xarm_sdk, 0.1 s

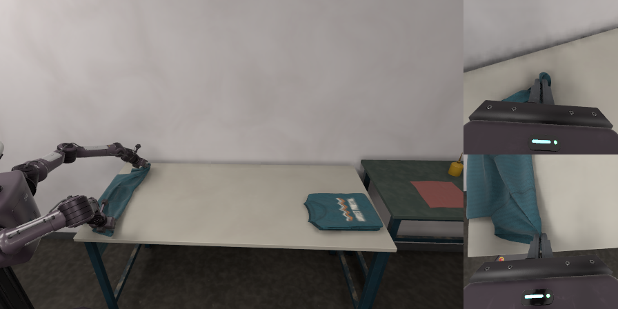R 359 202 47, 16 48 -86, 95 -31 0, 3. L 549 770 45, 46 48 -74, 72 -69 0, 3. Base. Camera 682 -1067 1123, 21 84 -50, 97 -26 -3
right.set_servo_cartesian([359.0, 202.4, 46.6, 179.9, -30.1, 71.7])
right.set_gripper_position(26)
left.set_servo_cartesian([548.8, 769.9, 45.4, -180.0, -42.0, 46.1])
left.set_gripper_position(24)
base.move(0.0, 0.0, 0.0)

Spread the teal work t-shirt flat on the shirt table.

right.set_servo_cartesian([359.9, 201.7, 46.5, 180.0, -30.2, 71.6])
right.set_gripper_position(2)
left.set_servo_cartesian([549.6, 769.4, 45.4, -179.9, -42.0, 46.1])
left.set_gripper_position(2)
base.move(47.3, -16.8, 0.1)
